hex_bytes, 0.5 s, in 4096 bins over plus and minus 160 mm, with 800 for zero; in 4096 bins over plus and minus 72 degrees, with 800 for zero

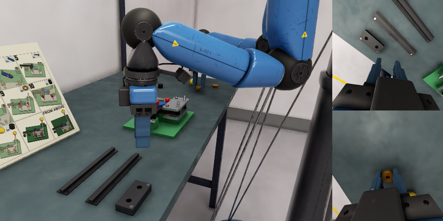R 165 349 1191, 0 100 0, -93 0 38, 27. L -45 264 499, -1 100 0, -17 0 99, 32. Base. Camera 379, 1 37 93, 100 -3 0

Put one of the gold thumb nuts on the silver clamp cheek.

88180861F7FC7FF70CC5B800800800800800800A83800800800
